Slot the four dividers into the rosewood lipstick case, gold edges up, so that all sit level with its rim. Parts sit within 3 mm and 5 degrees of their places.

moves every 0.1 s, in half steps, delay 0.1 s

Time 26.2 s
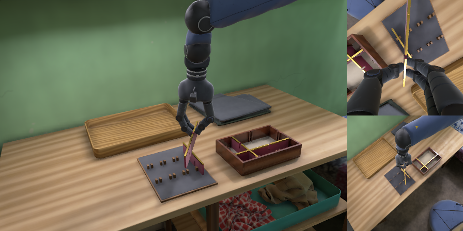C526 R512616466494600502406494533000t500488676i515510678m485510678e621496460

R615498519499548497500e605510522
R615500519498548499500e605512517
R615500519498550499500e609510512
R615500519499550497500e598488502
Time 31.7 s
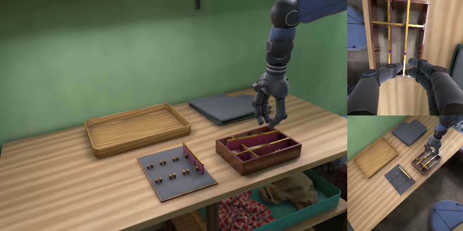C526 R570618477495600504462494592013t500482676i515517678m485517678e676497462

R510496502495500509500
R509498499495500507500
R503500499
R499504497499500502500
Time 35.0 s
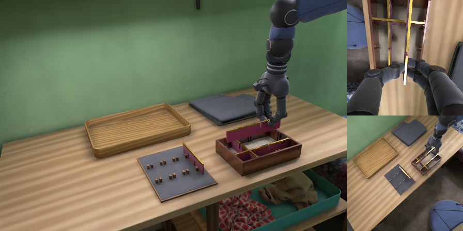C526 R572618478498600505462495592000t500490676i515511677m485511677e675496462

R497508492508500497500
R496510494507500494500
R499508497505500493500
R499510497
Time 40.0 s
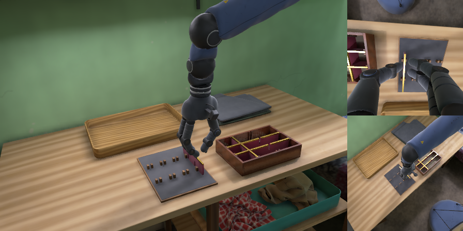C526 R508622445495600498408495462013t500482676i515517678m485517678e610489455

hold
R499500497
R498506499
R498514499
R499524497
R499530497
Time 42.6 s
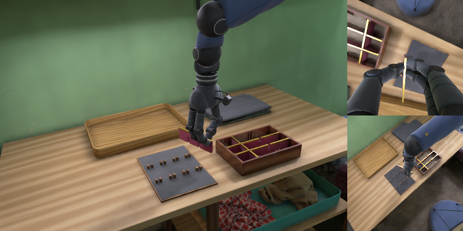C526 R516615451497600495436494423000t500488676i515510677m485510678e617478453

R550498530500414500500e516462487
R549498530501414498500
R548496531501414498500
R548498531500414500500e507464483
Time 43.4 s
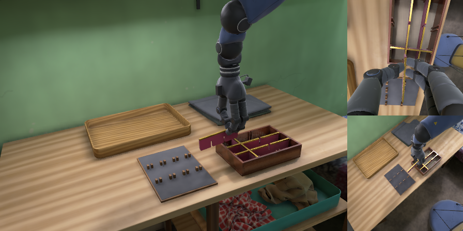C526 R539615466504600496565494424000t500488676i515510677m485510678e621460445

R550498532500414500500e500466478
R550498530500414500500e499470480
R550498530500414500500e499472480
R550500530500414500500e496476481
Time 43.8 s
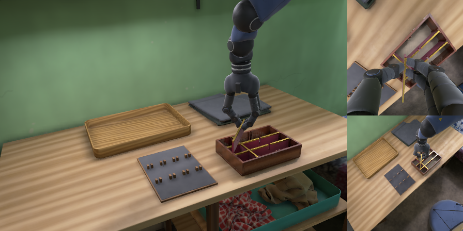C526 R551616474506600498598494480000t500488676i515510677m485510678e621453440

R545504528500418500500e511492498
R539508526500428500500e542520525
R531510520502448501500e551534535
R518508509502470501500e533528526
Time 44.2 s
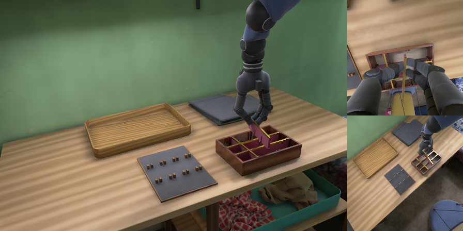C526 R559617480505600501596495529000t500488676i515510677m485510678e629454442

R506504500501486498500e511518515
R499498497
hold
hold
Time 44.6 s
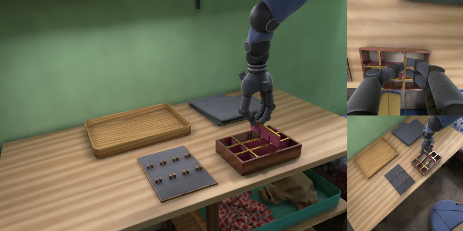C526 R560618481505600502592495538000t500488676i515510677m485510678e631455444

R501498498500500500500
R499498497502500501500t500517493i500486494m500486494
R497498497506500502500e512512509
R498500495508500501500e520518514
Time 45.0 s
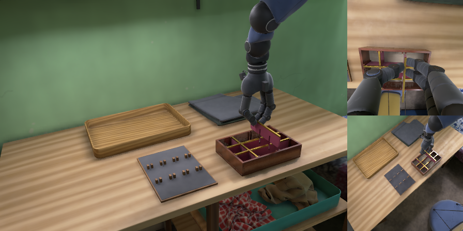C526 R560618481504600504592495538000t500488676i515510678m485510678e632456444

R500504494509500504500e523520518
R500508496509500504500e521522517
R500512496e516528519
R498514495500500500500e511532521
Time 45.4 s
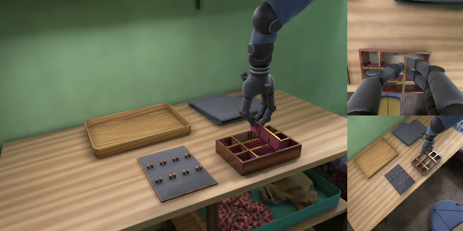C526 R561620480502600509593494538000t500488676i515510678m485510678e637460447

R499512497494500498500e507534522
R501512498491500495500e505536521
R497512501490500494500e500540522
R497510503491500496500e498540521
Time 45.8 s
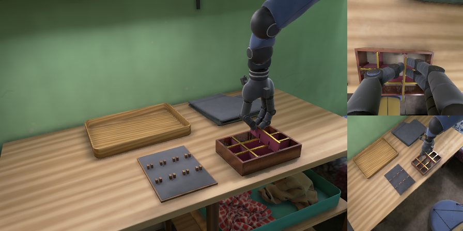C526 R561623480505600504592494538000t500488676i515510678m485510678e638466451

R496510505494500498500e502534518
R497512503e504536519
R498518499e505538519
R498522499e505540519
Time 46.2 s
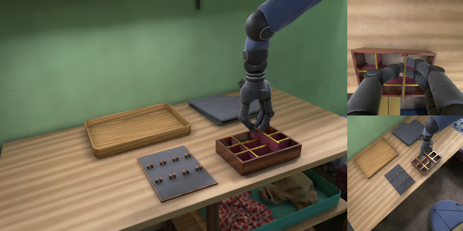C526 R560626481506600500592494538000t500488676i515510678m485510678e639473455

R498522499500500500500e506540517
R499518497t500508496i500493497m500492497e509538516
R500512496500500500500t500499500i500499500m500499500e509532514
R499506497t500498500i500501500m500501500e506526511
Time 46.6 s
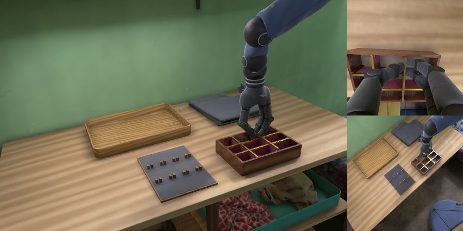C526 R560631481506600500592494538000t500488676i515510678m485510678e641480458

Rt500498500i500503500m500503500
R497498497t500497500i500504500m500504500
Rt500496500i500506500m500506500
Rt500496500i500506500m500506500
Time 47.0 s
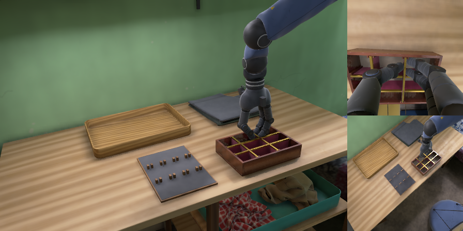C526 R560632481506600500592494538008t500484677i515514678m485514678e642481459

Ri500504500m500506500
R499496497i500501500
R499484497m500503500e512514507
R499466497e527516508
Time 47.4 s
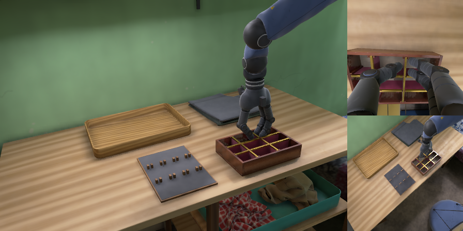C526 R560631481506600500592494538015t500481677i515518678m485519678e643482459

R501440498e524492499
R499420497m500498500e516466487
R497408497e511450478
R499412497
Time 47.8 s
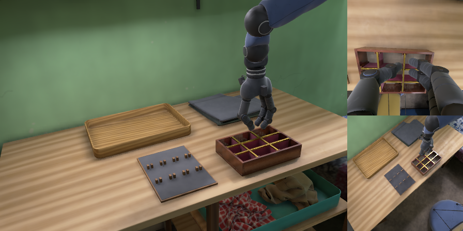C526 R560615481506600500592495538015t500481677i515518678m485519678e648475456

R498430499
R498456499m500499500
R498480499
hold
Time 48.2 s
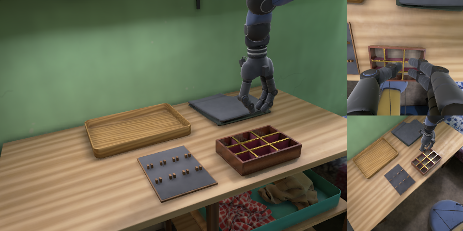C526 R560605481506600500592495538014t500481677i515518678m485518678e650469453

R499498497
hold
hold
hold
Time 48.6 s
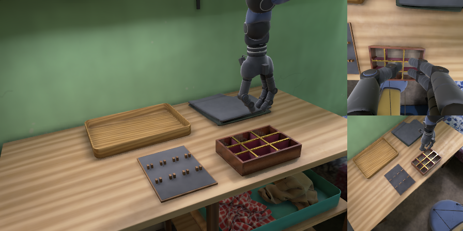C526 R560605481506600500592495538014t500481677i515518678m485518678e650469453

hold
hold
hold
hold
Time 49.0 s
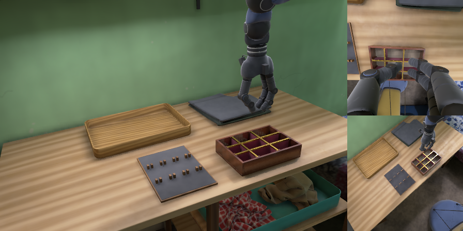C526 R560605481506600500592495538014t500481677i515518678m485518678e650469453

hold
hold
hold
hold
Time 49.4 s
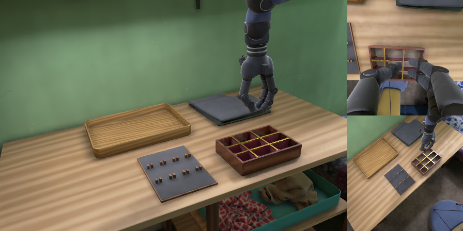C526 R560605481506600500592495538014t500481677i515518678m485518678e650469453

done
